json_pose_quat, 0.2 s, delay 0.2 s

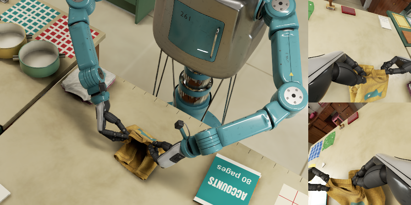R 548 4 888, -18 94 -30, 76 -6 -65, 0, tips 15 43 125, 22 48 125, 6 52 126. L 543 109 909, -39 -78 -49, -79 1 61, 0, tips 14 -41 125, 22 -54 126, 2 -49 125. Base. Camera 1328 477 2166, -57 -29 -77, -54 84 9
{"right": {"position": [0.548, 0.004, 0.888], "rotation": [0.564, -0.704, -0.389, -0.184], "gripper": 0.000, "thumb": [0.015, 0.043, 0.125], "index": [0.022, 0.048, 0.125], "middle": [0.006, 0.052, 0.126]}, "left": {"position": [0.543, 0.109, 0.909], "rotation": [0.496, 0.698, -0.510, 0.081], "gripper": 0.000, "thumb": [0.014, -0.041, 0.125], "index": [0.022, -0.054, 0.126], "middle": [0.002, -0.049, 0.125]}, "base": [0.000, 0.000, 0.000]}

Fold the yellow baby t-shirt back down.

{"right": {"position": [0.516, 0.002, 0.917], "rotation": [0.511, -0.670, -0.501, -0.196], "thumb": [0.019, 0.076, 0.107], "index": [0.018, 0.027, 0.114], "middle": [0.005, 0.038, 0.119]}, "left": {"position": [0.505, 0.109, 0.932], "rotation": [0.441, 0.666, -0.593, 0.097], "thumb": [0.019, -0.077, 0.108], "index": [0.019, -0.030, 0.115], "middle": [0.005, -0.039, 0.119]}}
